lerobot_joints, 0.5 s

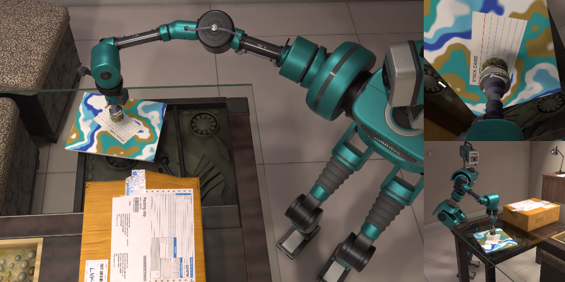R joints -30 107 30 39 -59 77 -153, 402 -630 77, 0 0 -100, -93 -38 0, 0. Torso joints 331. Camera 846 44 1158, -43 -32 -85, -65 76 4
{"j1.pos": -30.2, "j2.pos": 107.3, "j3.pos": 30.2, "j4.pos": 39.5, "j5.pos": -59.2, "j6.pos": 77.0, "j7.pos": -153.5, "grip.pos": 0, "t1.pos": 331.0}

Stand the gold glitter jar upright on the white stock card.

{"j1.pos": -37.6, "j2.pos": 108.3, "j3.pos": 30.6, "j4.pos": 37.9, "j5.pos": -53.7, "j6.pos": 72.6, "j7.pos": -155.3, "grip.pos": 0, "t1.pos": 331.1}
